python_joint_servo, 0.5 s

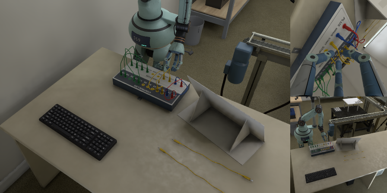R joints -72 43 140 59 -50 3, 240 326 131, 67 15 -73, 71 15 69, 26, tips 0 -21 147, 18 11 147, -18 10 147. Torso joints 313. Base. Camera 1338 881 1147, -58 -39 -71, -56 83 0
arm.servo_j([-1.263, 0.750, 2.444, 1.022, -0.865, 0.045])
arm.gripper.move(0.026)
arm.move_thumb(0.000, -0.021, 0.147)
arm.move_index(0.018, 0.011, 0.147)
arm.move_middle(-0.018, 0.010, 0.147)
torso.move(0.313)
base.move(0.000, 0.000, 0.000)

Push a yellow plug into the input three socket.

arm.servo_j([-1.264, 0.527, 2.403, 1.247, -0.863, 0.124])
arm.gripper.move(0.025)
arm.move_middle(-0.019, 0.011, 0.147)
